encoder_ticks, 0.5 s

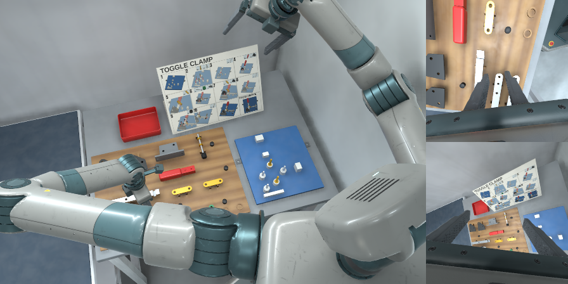R joints 84 -10 -49 69 62 -97 72, 683 221 557, 23 43 -87, -2 -89 -45, 128. L joints 35 88 -81 118 62 -52 -11, 320 526 99, 0 0 -100, -78 -62 0, 38. Torso joints 928. Camera -100 211 1292, 50 8 -86, 13 -99 -1
3007,1940,1492,2838,2757,946,2867,128,2450,3046,1123,3393,2754,1459,1918,38,928

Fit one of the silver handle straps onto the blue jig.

3007,1940,1492,2836,2758,946,2866,128,2384,3116,1079,3273,2853,1631,1550,38,928
